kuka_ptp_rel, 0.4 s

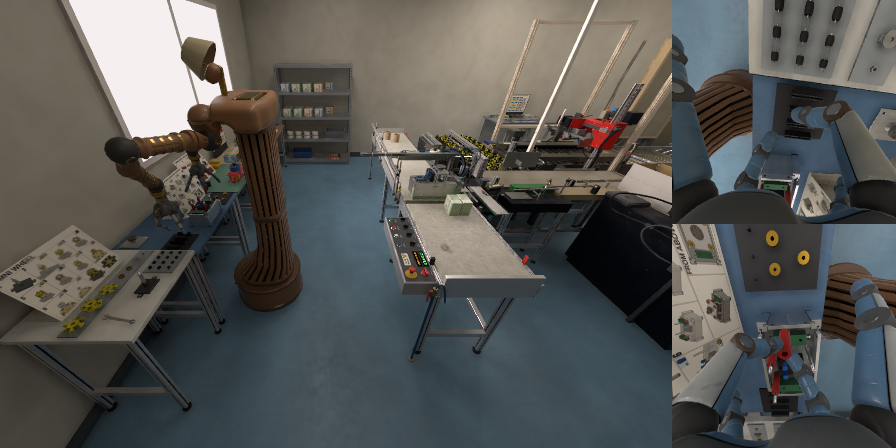R joints 45 85 -119 137 64 -75 -35, 413 -129 214, 0 0 -100, -68 73 0, 12, tips 0 -15 178, 120 0 176, 1 17 178, -129 0 171. L joints 73 104 -136 137 62 -50 -59, 386 387 196, 0 0 -100, 61 79 0, 37, tips 0 28 178, 146 0 158, 0 -28 179, -146 0 157. Torso joints 527. Base. Camera -602 1650 1101, -1 -82 -58, -100 1 0

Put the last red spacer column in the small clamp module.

R: PTP_REL {A1 -9.01, A2 -2.26, A3 7.64, A4 5.09, A5 3.85, A6 -8.55, A7 19.10}
R: GRIP(0.0)
L: GRIP(37.1)
